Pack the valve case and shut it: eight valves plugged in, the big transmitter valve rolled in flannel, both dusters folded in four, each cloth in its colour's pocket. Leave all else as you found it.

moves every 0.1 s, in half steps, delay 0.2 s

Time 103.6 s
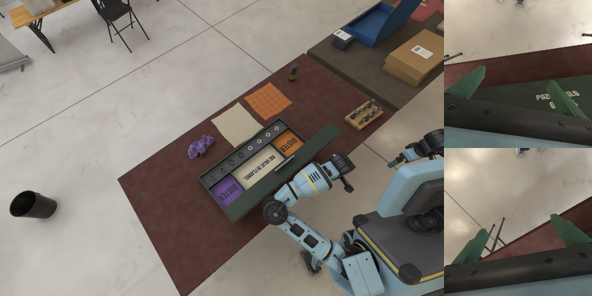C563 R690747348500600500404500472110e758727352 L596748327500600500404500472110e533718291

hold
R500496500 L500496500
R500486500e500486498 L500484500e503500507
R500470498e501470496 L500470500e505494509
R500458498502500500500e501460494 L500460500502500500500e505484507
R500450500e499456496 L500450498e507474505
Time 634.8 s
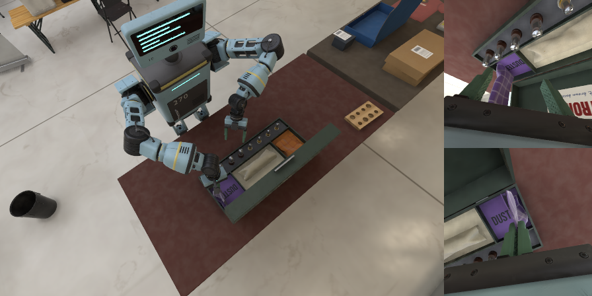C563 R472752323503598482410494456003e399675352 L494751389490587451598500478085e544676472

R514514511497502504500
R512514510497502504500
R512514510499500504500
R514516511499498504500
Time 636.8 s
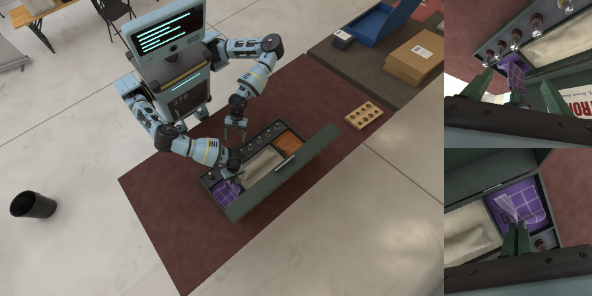C563 R489771336490596474414478453003e423691362 L494751389490587451598500478085e544676472

R509510508
hold
R502502500
hold
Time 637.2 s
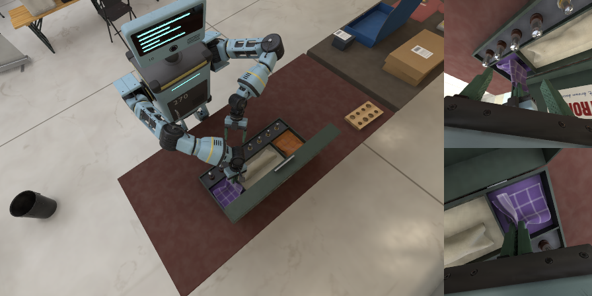C563 R491775338488596473416476452003e427694365 L494751389490587451598500478085e544676472

hold
hold
R504504503
R505508505498498502500
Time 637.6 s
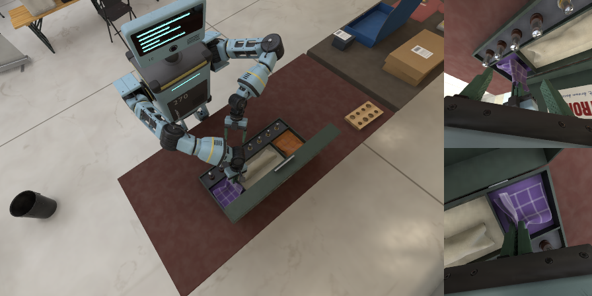C563 R491775338488596474416476452003e427694365 L494751389490587451598500478085e544676472

R508514510497494504500
R514516513497494504500
R514518513498494502500
R514518513498494502500
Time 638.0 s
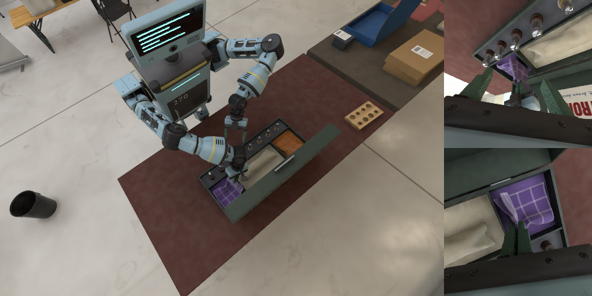C563 R493777340487595472417474450003e429696366 L494751389490587451598500478085e544676472

R514516511500492500500
R516516513502492498500
R516514513505490495500
R514514513506490491500
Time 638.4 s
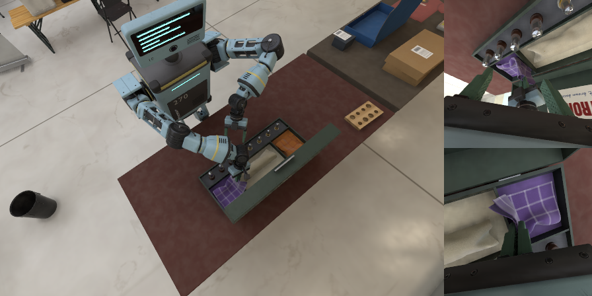C563 R496781342488595471420474446003e432699370 L494751389490587451598500478085e544676472

R507510505511492484500
R498504500516496478500
R490498490516498478500
R484496489516500480500
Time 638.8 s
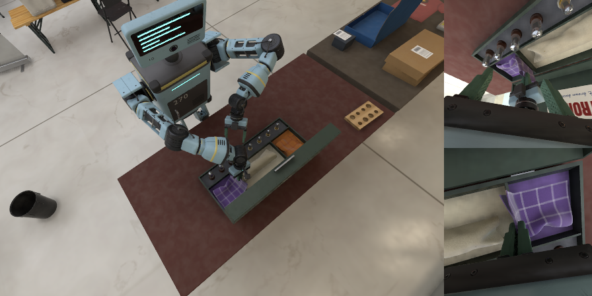C563 R498784344499597477422484440003e430700368 L494751389489587451598500478085e544676472

R482498489515500482500
R484498489513500482500
R482500487513500484500
R482500487513500482500
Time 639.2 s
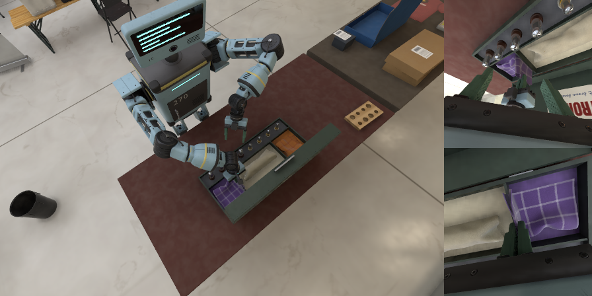C563 R495783342513598488421503439003e419698358 L494751389489587451598500478085e544676472

R482502487513500482500
R480502486513500482500
R480502486515500482500
R480506486515500482500
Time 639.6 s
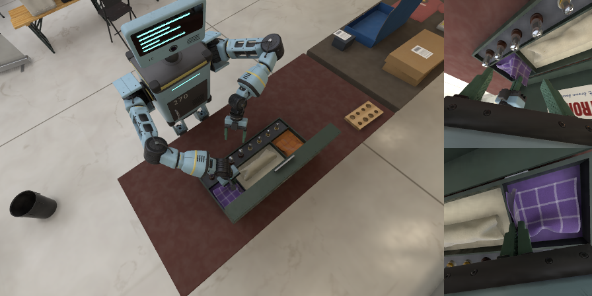C563 R491783339525597497422519440003e408699352 L494751389489587451598500478085e544676472

R482508487513498482500
R482506487513500484500
R480506484513500484500
R482508485511500484500
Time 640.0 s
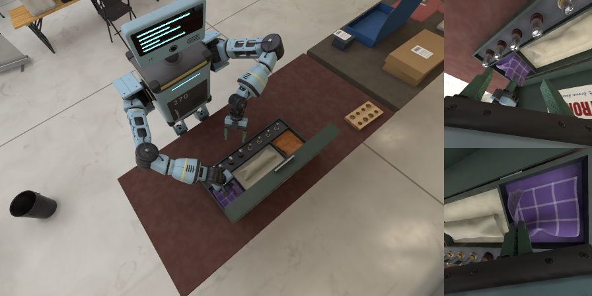C563 R487784336538592507426535442003e398704347 L494751389489587451598500478085e544676472

R482510487508500487500
R482510487508500491500
R482510487508500491500
R482512487508500491500
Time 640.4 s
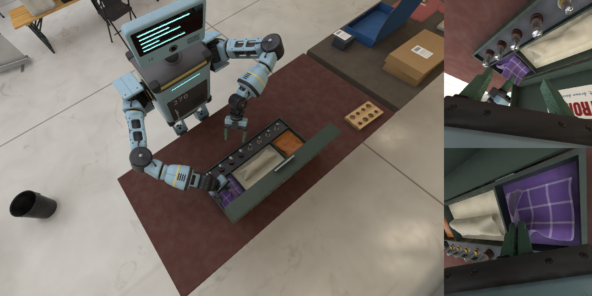C563 R483786333547587514430546446003e389709345 L494751389490587451598500478085e544676472

R484514489506500491500
R486512489505500493500
R487510492505500495500
R491508492503500494500
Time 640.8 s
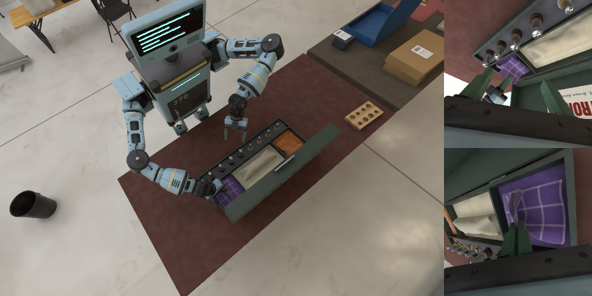C563 R479789330552583518433553448003e384714345 L494751389490587451598500478085e544676472

hold
hold
hold
hold
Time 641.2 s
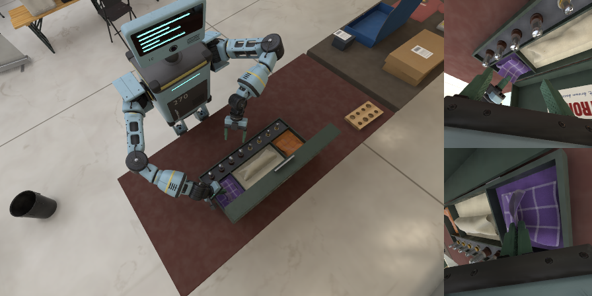C563 R478790329555581520435556449003e382717345 L494751389490587451598500478085e544676472

R500500500502500500500
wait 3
R498502498
R495506495
R491508492502500498500
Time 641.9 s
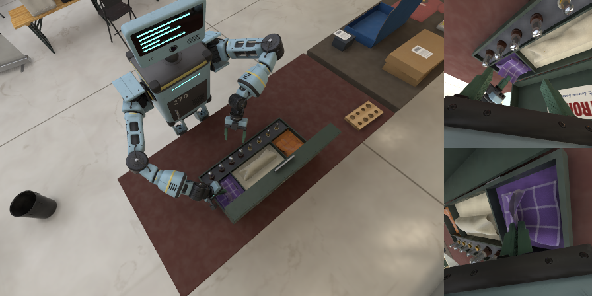C563 R478790329554582520435556449003e382717345 L494751389490587451598500478085e544676472

R490510490503500496500
R490510490
R492510490501500496500
R492512490
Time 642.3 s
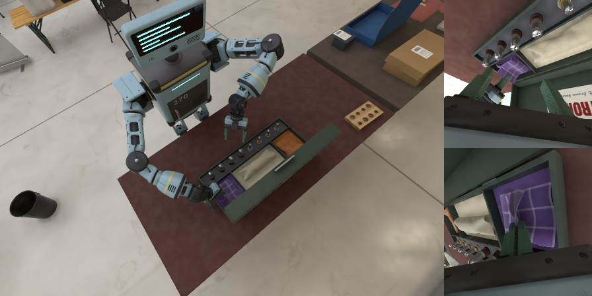C563 R476791327555581521435557450003e381719346 L494751389490587451598500478085e544676472

R492514490
R491512492
R491512494
R493508495
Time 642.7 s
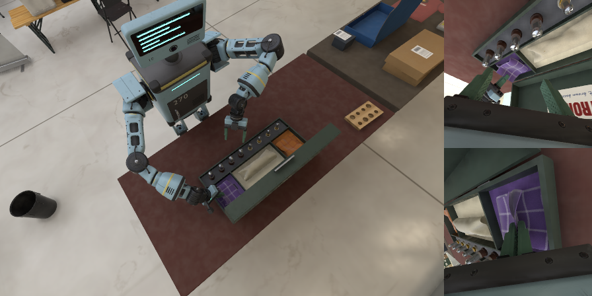C563 R475794325556580521436559450003e380721346 L494751389490587451598500478085e544676472

R495506495
hold
hold
hold
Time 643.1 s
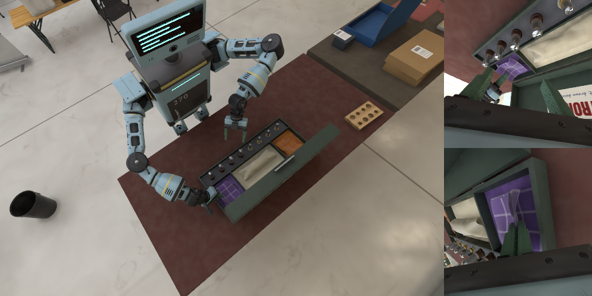C563 R473796324556580521436559450003e380722346 L494751389490587451598500478085e544676472

hold
R500500500502500500514
R502500500502500500504
hold
R502500502
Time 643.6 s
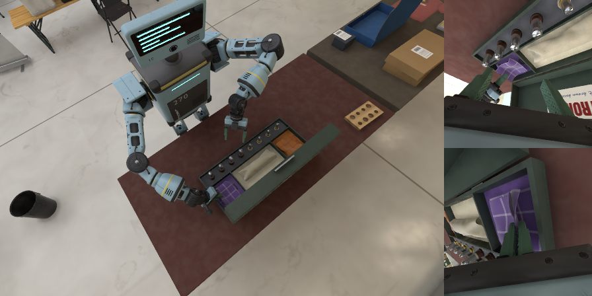C563 R473796324556580522436559451017e380722347 L494751389490587451598500478085e544676472

R500500502500500500509
hold
hold
hold
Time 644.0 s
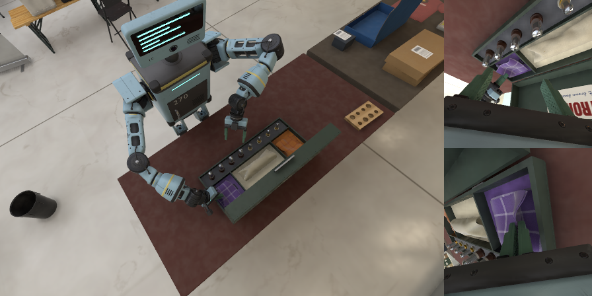C563 R473796324556580522436559451012e380722347 L494751389490587451598500478085e544676472

R500498500
R498494498
R495490495
R493488495
R493488495500500500505
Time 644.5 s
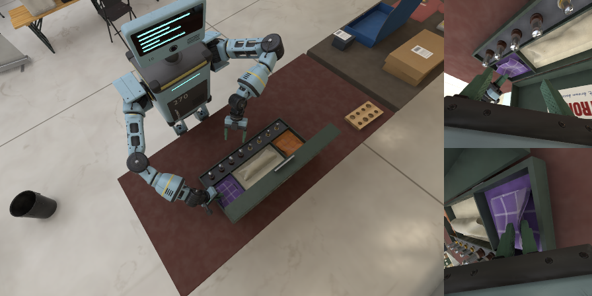C563 R473796324556580522436559451013e380722346 L494751389490587451598500478085e544676472

R493488495
R490486496
R489486496
R489486494
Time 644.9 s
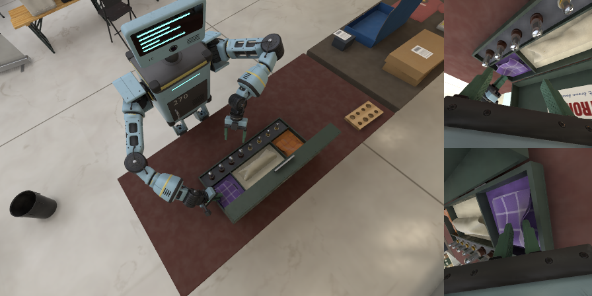C563 R471793323556580522436559451018e378721346 L494751389490587451598500478085e544676472

R489484494
R489480494498500502505
R487472494495500505500e489466492
R485464493492500509500
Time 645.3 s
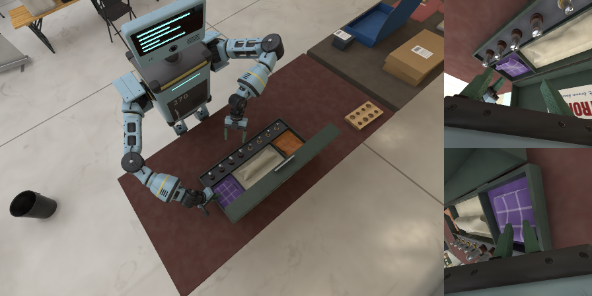C563 R469790322556580522436559451018e375719345 L494751389490587451598500478085e544676472

R485462491492500511500
R485464493492500511500
R485460493492500511500
R485456493492500511504
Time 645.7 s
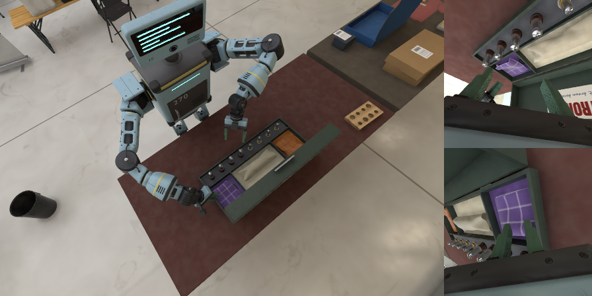C563 R466783320552584518433553448023e373711344 L494751389490587451598500478085e544676472

R483454495492500513500
R480452497492500513505
R480450497490500512500
R482452497490500512500
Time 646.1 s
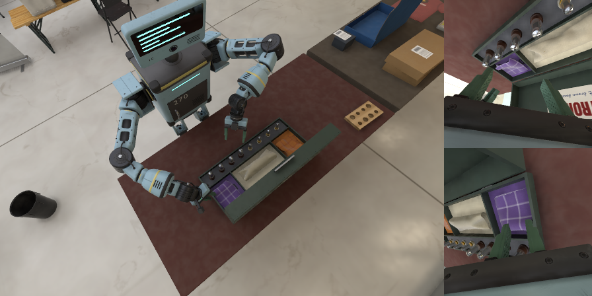C563 R462774319545589512429543445027e371703343 L494751389489587451598500478085e544676472

R486460498492500511500
R490472500496500510500
hold
R500496500500500502504
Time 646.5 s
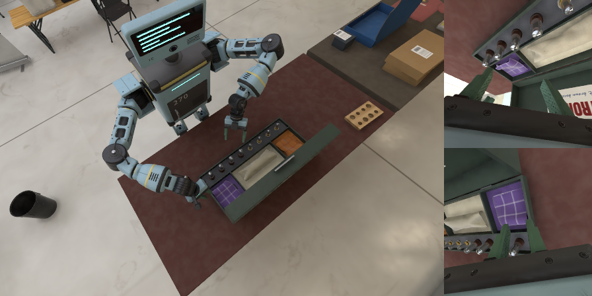C563 R459763318537593506425533442029e369695343 L494751389490587451598500478085e544676472

hold
R500498500500500500497
hold
hold
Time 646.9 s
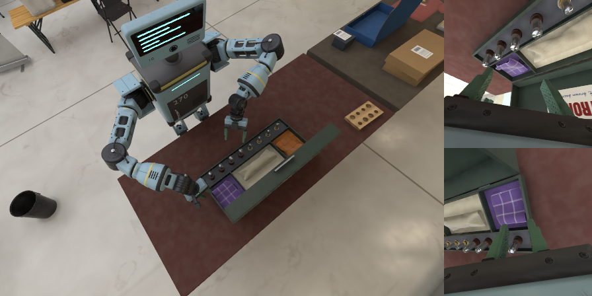C563 R458762318534594505424531442033e369693343 L494751389490587451598500478085e544676472

hold
hold
L519502509502494500496
L541504519506488501486
L566504532510484500500
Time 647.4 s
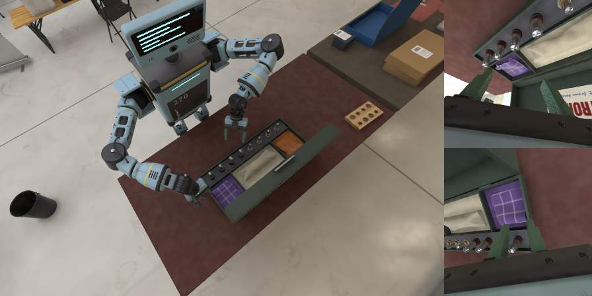C563 R458762318534594505424531442030e369693343 L495751389490587451598500479085e544676472

L582506541514478500490e515496551
L590510544514476500500e513496553
L592514542516474499490
L592520542518474499500
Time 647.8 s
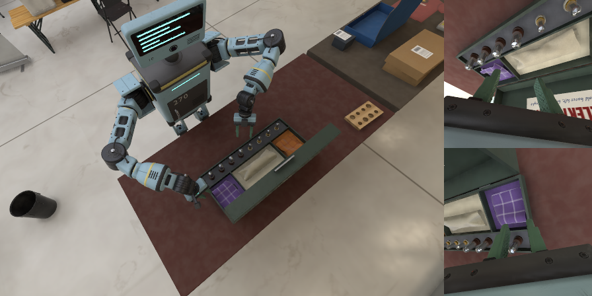C563 R458761318535594505424531442030e369693343 L510752396496590458600501493061e547676481

L590520542516472501489
L586522539516472501500e507506530
L583524539516474499493e506512521
L574522531514476500500e507520517
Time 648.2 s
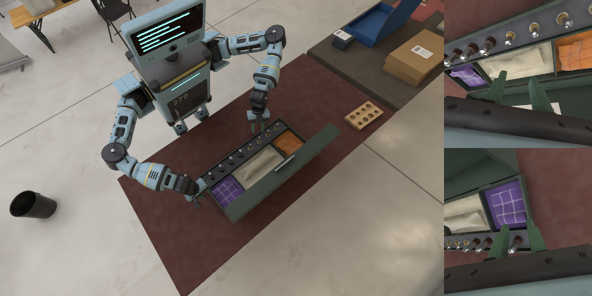C563 R458762318534594505424531442030e369693343 L529756406503595469599502513040e550678491

L569526526512478502494e507520517
L567530524510480504500e506522511
L567534524510482504493e508536512
L563536521510482504500
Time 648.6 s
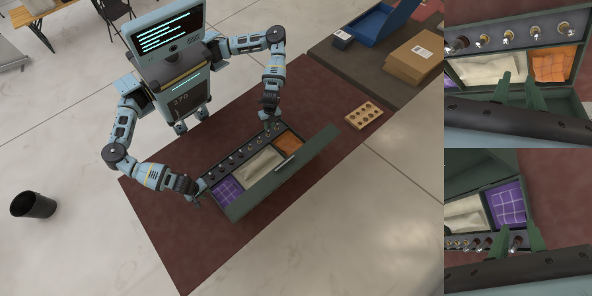C563 R458762318534594505424531442030e369693343 L547762413506598480595501532027e552682496

L562540519510480504493
L560546519511480504500
L556546516511480504495
L549548513511478504500
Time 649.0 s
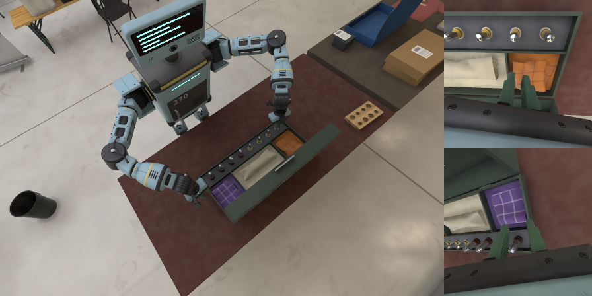C563 R458762318534594505424531442030e369693343 L559770417505599487590501544013e553688496

L541550511510480504500
L531546507508486501500
L524538502504492501495
L520536501502496502500e497516481
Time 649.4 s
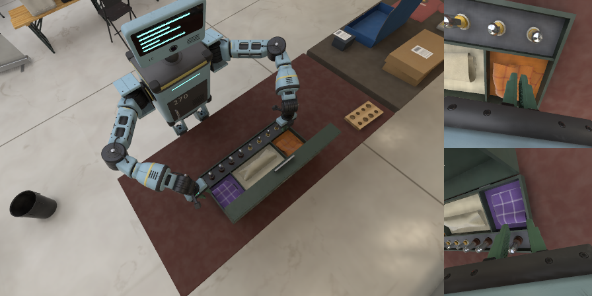C563 R458762318534594505424531442030e369693343 L569781420503600496583500556005e553694492

L518538503502496502500
L514540500504496501500
L510542500504496501500
L506532499
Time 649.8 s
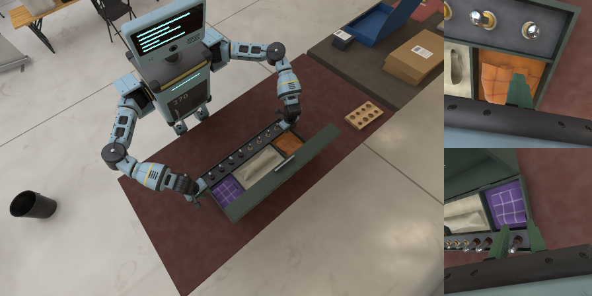C563 R458761318534594505424531442030e369693343 L573789420501600498580500560000e552698487

L504524501502498502500
hold
L500504500500500500500
L500500500
